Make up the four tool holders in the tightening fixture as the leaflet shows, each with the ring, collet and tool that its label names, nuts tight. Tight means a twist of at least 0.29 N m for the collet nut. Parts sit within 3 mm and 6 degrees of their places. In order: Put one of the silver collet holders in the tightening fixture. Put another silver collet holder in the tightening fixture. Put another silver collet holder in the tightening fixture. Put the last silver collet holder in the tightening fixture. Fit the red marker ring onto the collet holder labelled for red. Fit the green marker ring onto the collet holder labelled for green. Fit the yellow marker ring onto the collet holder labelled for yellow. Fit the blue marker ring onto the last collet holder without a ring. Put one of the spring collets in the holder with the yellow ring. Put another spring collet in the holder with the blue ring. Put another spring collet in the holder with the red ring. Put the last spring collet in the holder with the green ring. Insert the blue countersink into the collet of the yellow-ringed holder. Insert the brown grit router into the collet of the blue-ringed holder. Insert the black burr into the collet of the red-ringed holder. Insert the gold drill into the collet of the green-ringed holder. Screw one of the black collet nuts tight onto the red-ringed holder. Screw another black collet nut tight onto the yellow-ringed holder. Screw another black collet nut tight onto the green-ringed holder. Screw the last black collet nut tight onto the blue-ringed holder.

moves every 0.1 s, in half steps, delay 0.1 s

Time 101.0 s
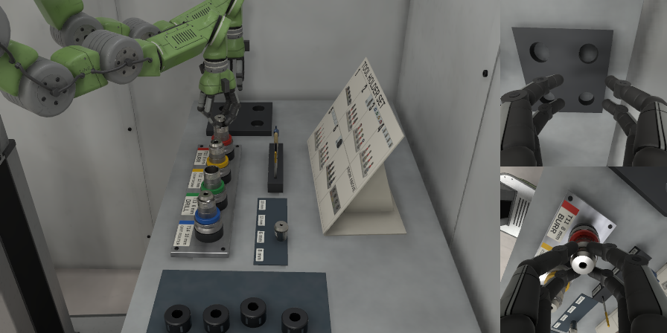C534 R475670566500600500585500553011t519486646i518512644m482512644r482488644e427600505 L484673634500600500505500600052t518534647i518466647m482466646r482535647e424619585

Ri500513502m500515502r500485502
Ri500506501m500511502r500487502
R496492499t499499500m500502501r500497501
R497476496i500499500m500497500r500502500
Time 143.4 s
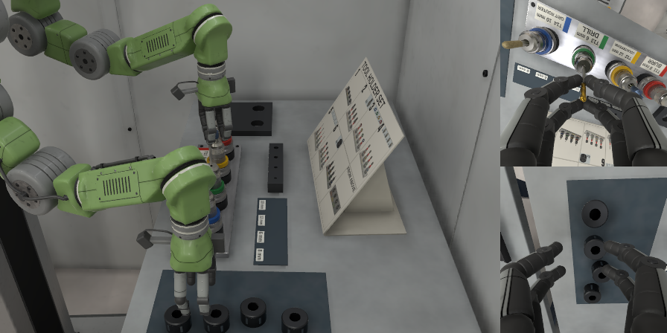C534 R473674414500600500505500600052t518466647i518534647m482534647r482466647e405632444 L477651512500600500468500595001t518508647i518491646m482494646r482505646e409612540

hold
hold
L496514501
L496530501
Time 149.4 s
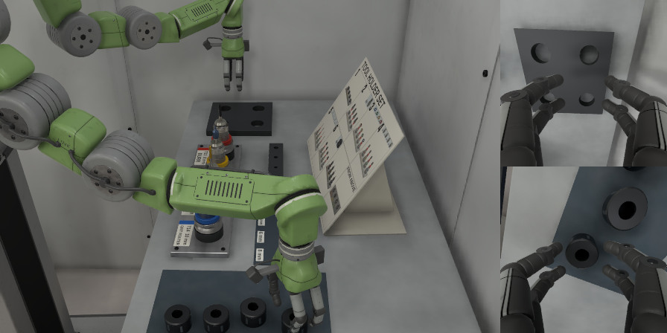C534 R516690418500600500459500591052t518466647i518534647m482534647r482466647e441621437 L483673634499600499504501600051t518534647i518466647m482466647r482534646e424611585

hold
hold
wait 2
R496498499 L500496498
hold
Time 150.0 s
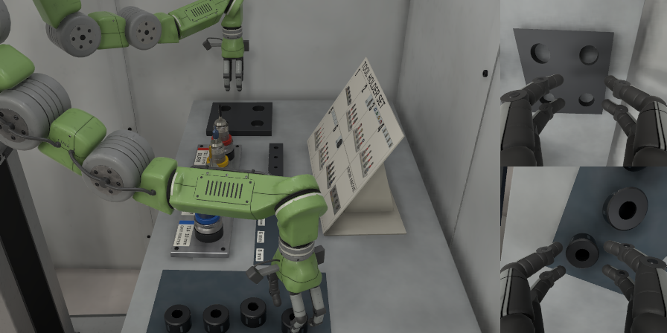C534 R516690418500600500459500591052t518466647i518534647m482534647r482466647e441621437 L483673634499600500504500600051t518534647i518466647m482466647r482534646e424611585

hold
hold
R498510498
R498522498t500503500i500497500m500497500r500503500
R498528498t500508500i500491500m500491500r500509500
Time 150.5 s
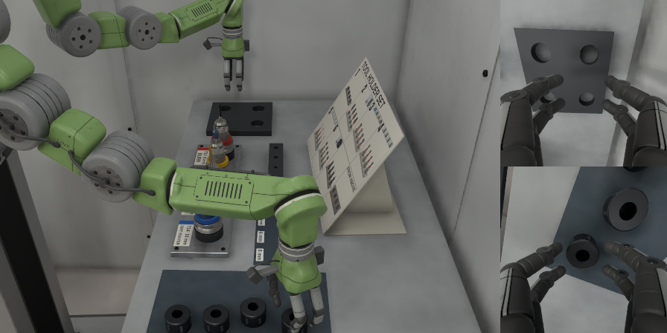C534 R516691417500600500459500591052t518466647i518534647m482534647r482466647e441621437 L483673634499600500504500600051t518534647i518466647m482466647r482534646e424611585

R500526498t500509500
R500518498t500508498i500488497m500489497r500511497
Rt500501500i500498500m500498500r500502500
Rt500501500i500497500m500497500r500503500
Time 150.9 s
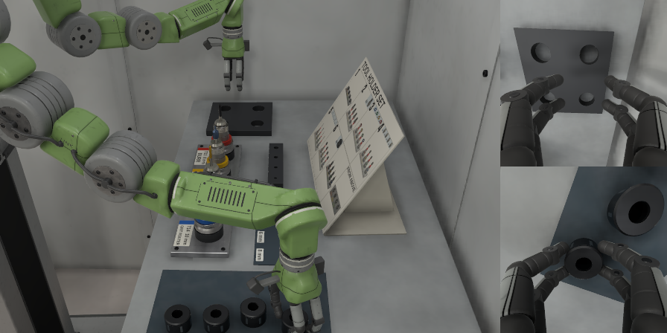C534 R516696417500600500459500591035t518475646i518525646m482526646r482474646e442621437 L483673634499600500504500600051t518534647i518466647m482466647r482534646e424611585

Rt500512497i500482495m500482495r500518495
Rt500523491i500468486m500467486r500533486
Rt500528488i500462481m500462481r500539481
Rt500524489i500466483m500465483r500536482
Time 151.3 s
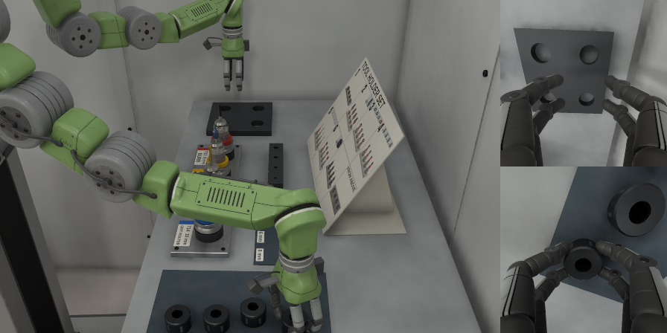C534 R516696417500600500459500591030t519477646i518523646m482523646r482476646e442621437 L483673634499600500504500600051t518534647i518466647m482466647r482534646e424611585

Rt499522491i500468485m500468485r500533485
R496498503t499520492i500470487m500470487r500530487 L496498499
R494492517500492500500t499519493i500471488m500471488
R495484537500484500500r500529488
R492474564500472500500t499518493i500472488m500472488
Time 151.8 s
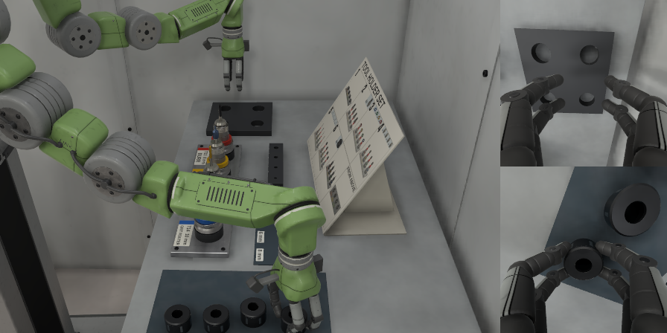C534 R515696419500600500456500590029t519478646i518523646m482523646r482477646e441622437 L483673633499600500504500600051t518534647i518466647m482466647r482534646e424611584

R490466588500464498500
R486458605500456500500m500473489r500528489
R483454613500450500500i500473489
R481454617500448502500e486510548
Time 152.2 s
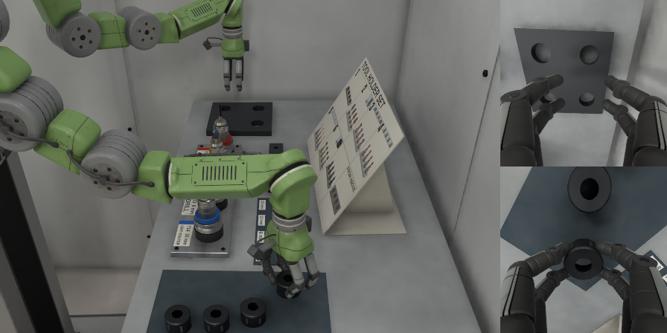C534 R514688438501600500433501574029t519477646i518523646m482523646r482476646e436625445 L483673634499600500504500600051t518534647i518466647m482466647r482534646e424611584

R479456618500448502500
R479454616502448502500
R477454616502448502500
R475454616500448502500
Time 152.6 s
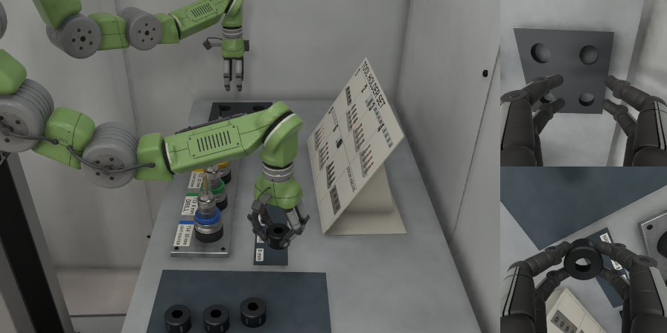C534 R510679463501600500410501544029t519477646i518523646m482523646r482476646e433627455 L483673634499600500504500600051t518534647i518466647m482466647r482534646e424612584

R473454617500448502500
R471454615502448502500 L498498498
R469454613502448502500
R467454613500448500500
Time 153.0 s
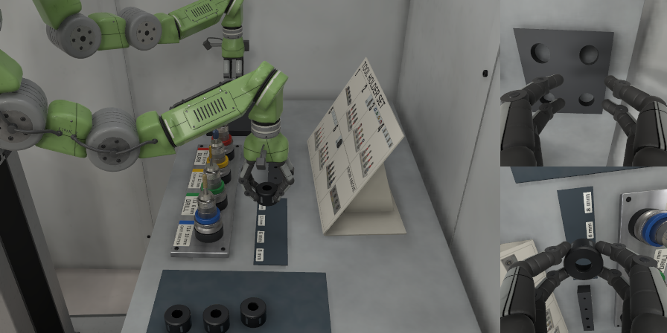C534 R504670488500600500400500508029t519477646i518523646m482523646r482476646e431624465 L483673634499600500504500600051t518534647i518466647m482466647r482534646e424612584

R465454614500448500500
R463454614502448502500
R461454612502448502500
R460452610502448500500
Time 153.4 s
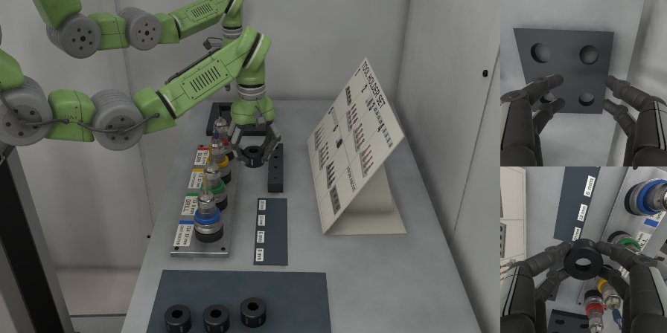C534 R497661512500600500405500470029t519477646i518523646m482523646r482476646e431620476 L483673634499600500504500600051t518534647i518466647m482466647r482534646e424612584

R458454610500450500500
R456454609500450502500
R454454607500450502500
R452456607502448500500
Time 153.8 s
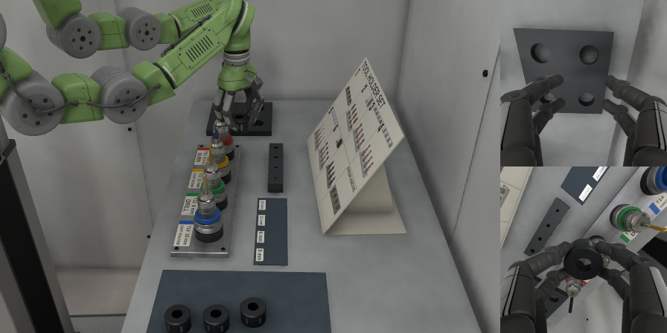C534 R488652536500600499423499437029t519477646i518523646m482523646r482476646e431612488 L483673634499600500504500600051t518534647i518466647m482466647r482534646e424612584

R450460608502448500500
R451472599502452500500
R455488587502458500500
R468508559502470500500
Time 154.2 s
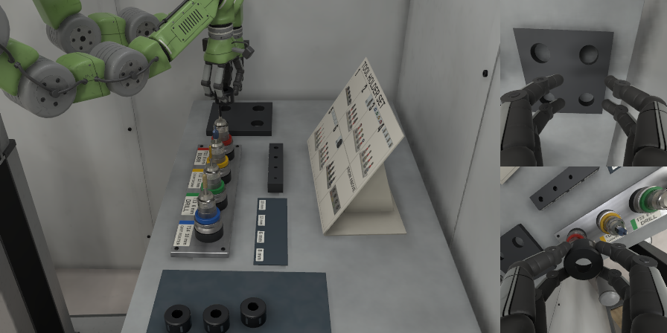C534 R479645559500600499450499413029t519477646i518523646m482523646r482476646e430605502 L483673634499600500504500600051t518534647i518466647m482466647r482534646e424612584

R480520533502484500500
R491518509502494500500
hold
hold
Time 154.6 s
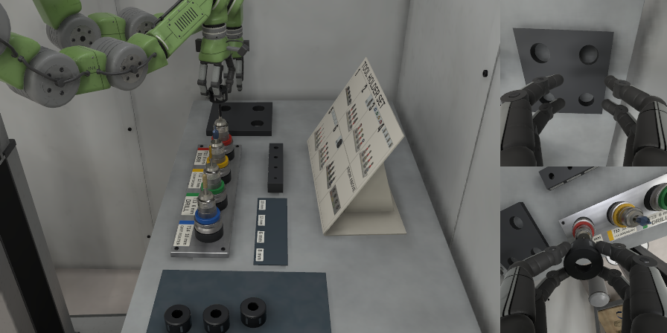C534 R475649566500600499461499408029t519477646i518523646m482523646r482476646e428604507 L483673634499600500504500600051t518534647i518466647m482466647r482534646e424612584

R497496496t499517494i501473489m501473489r501528489
hold
hold
hold
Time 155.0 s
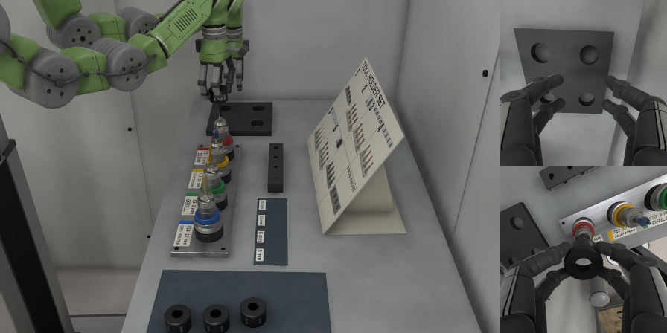C534 R475649565500600500460500408030t519477646i518523646m482523646r482476646e428604507 L483673634499600500504500600051t518534647i518466647m482466647r482534646e424612584

Ri501474490m501474490r501527489
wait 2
R497506492500498500500
R496516488500494500500
R497534490500488500500
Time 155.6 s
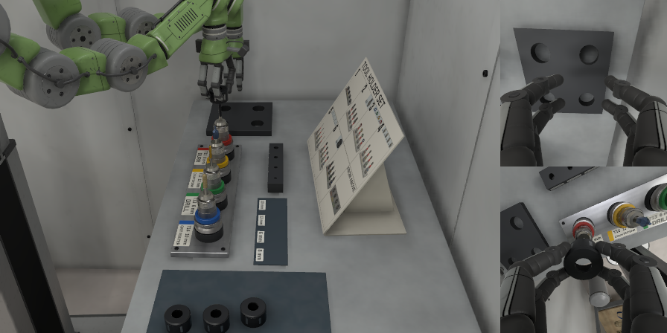C534 R475649565500600500461500408030t519477646i518523646m482523646r482476646e428605506 L483673634499600500504500600051t518534647i518466647m482466647r482534646e424612584

R497548494500482500500t499517494i501475490m501474490r501527489
R497556496502478500500
R498554498502478498500
R496548499500484498500
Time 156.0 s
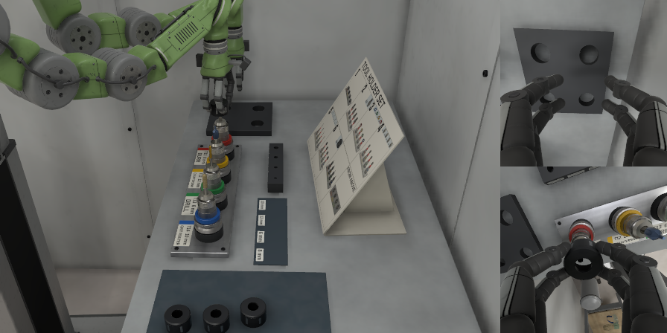C534 R475659564500600500472500404030t519477646i518523646m482523646r482476646e427610505 L483673634499600500504500600051t518534647i518466647m482466647r482534646e424612584

R496540499500490500500i501475490m501474490r501526489
R497532496i501475490m501474490r501526489
R497526496502506500500i501475490m501475490r501526489
R495524495500548500500i501474489m501474489r501526490
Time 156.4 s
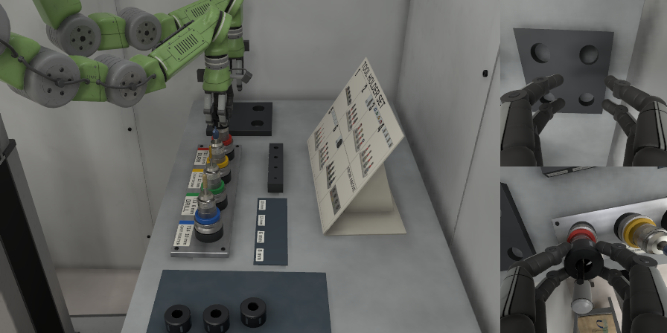C534 R476668565500600500480500402030t519477646i518523646m482523646r482477646e427612504 L483673634499600500504500600051t518534647i518466647m482466647r482534646e424612584

R495520493498594500500i501472488m501471488r501526490
R500506498500618500500t499518493i501471487m501470487r501528488
R497504494500622500500i501472488m501471488r501529488
R495502493500624500500
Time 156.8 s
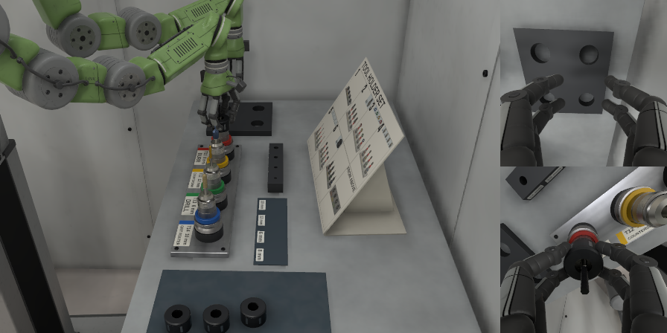C534 R476670565500600501432501427029t519477646i518522645m482523646r482476645e427613504 L483673634499600500504500600051t518534647i518466647m482466647r482534646e424612584

R495502493500624500500
R497502492500624502500e502496502 Le503496504
R497502492500622502500
R497502494498622500500
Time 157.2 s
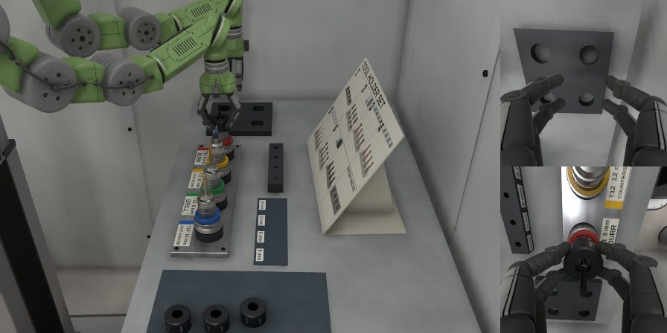C534 R475670565500600501402500518029t518477646i518522645m482523646r482476645e426612504 L483673634499600500504500600051t518534647i518466647m482466647r482534646e424611584

R497502494498622500500
R497502492498624500500
R497502492500624500500
R497502492500622500500
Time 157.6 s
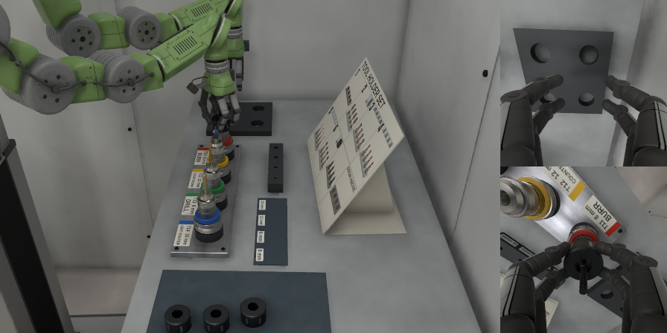C534 R475671565500600500443500582029t518477646i518522645m482523646r482477645e426609504 L483673634499600500504500600051t518534647i518466647m482466647r482534646e424611584

R497502492498622500500
R497502492498622500500
R497502492498622500500
R495502493500622500500
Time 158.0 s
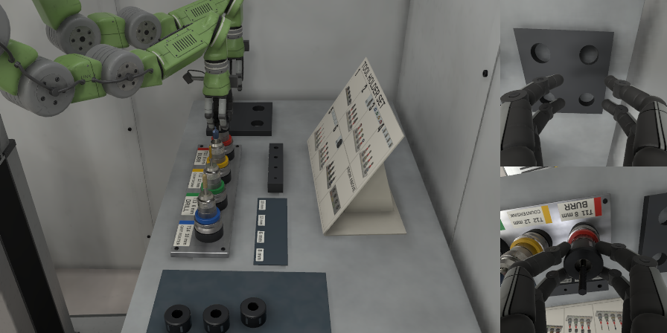C534 R475671565501600501537499593029t518477646i518522645m482523646r482477645e426606504 L483673634499600500504500600051t518534647i518466647m482466647r482534646e424611584

R495502493500624500500
R495502493500624502500
R497502492498622502500
R497502492498622502500
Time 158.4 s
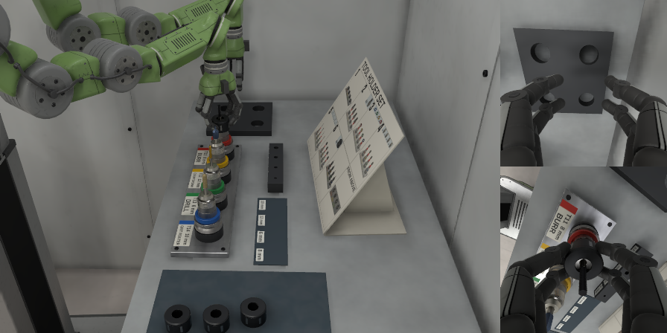C534 R475671565501600501592499540029t518477646i518522645m482523646r482477645e426603504 L483673634499600500504500600051t518534647i518466647m482466647r482534646e424611584

R495502495498622500500
R495502495500622500500t500520492i501472488m501471488r501529488
R495502493500622500500
R495502493500622502500
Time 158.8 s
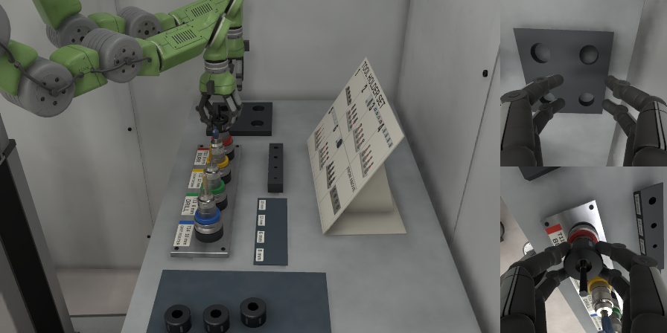C534 R475671565501600500589500454029t519477646i518522645m482523646r482476645e427598504 L483673634499600500504500600051t518534647i518466647m482466647r482534646e424611584

R495504493500616502500t499515495i501478492m501478492r501523492
R495504495498582500500t499505499i500492498m500492498r500508498
R495504495498542500500t500499500i500501500m500501500r500499500
R495504493500516500500t500499500
